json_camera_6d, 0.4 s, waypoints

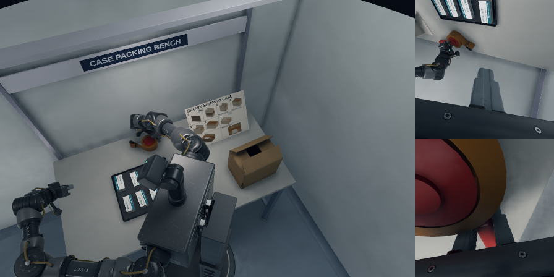R -341 -20 1961, 30 34 89, -56 -70 45, 22. L -658 232 1357, 19 -10 98, -96 18 21, 0. Base. Camera 1649, 2 -55 -83
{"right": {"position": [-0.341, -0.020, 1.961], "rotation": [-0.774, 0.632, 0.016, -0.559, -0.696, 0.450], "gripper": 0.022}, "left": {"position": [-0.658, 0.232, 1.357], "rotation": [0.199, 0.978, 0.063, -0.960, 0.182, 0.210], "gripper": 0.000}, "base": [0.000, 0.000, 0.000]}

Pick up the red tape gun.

{"right": {"position": [-0.342, -0.026, 1.952], "rotation": [-0.780, 0.626, 0.009, -0.554, -0.696, 0.457], "gripper": 0.000}, "left": {"position": [-0.659, 0.231, 1.357], "rotation": [0.200, 0.978, 0.053, -0.961, 0.186, 0.205], "gripper": 0.000}, "base": [0.001, 0.000, 0.001]}
